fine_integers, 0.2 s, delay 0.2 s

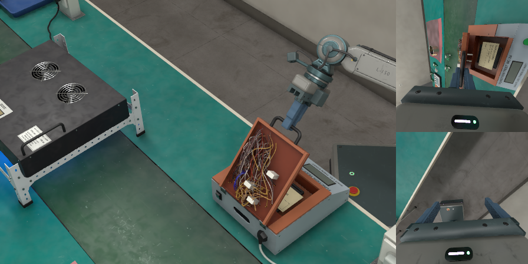R 724 -239 325, 0 0 -100, 0 -100 0, 110. L 457 521 296, 48 48 -74, -52 -52 -68, 9. Camera 488 1674 1394, 12 -71 -70, -99 -11 -6
72405,-23919,32508,31403,-3,-31,11000,45662,52127,29560,-22459,9280,-3602,885

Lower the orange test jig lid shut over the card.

72433,-23911,32484,31402,-8,-21,11000,40832,47212,20563,-20746,8581,-4348,745
